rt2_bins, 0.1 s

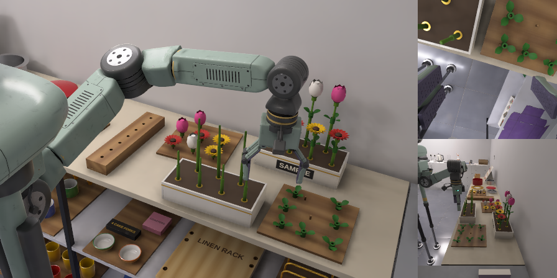R 554 -434 175, 0 0 -100, 20 -98 0, 105. Base. Camera -257 -557 799, 79 27 -55, 35 -94 4

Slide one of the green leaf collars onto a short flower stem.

0 128 128 128 128 128 128 31 129 124 128
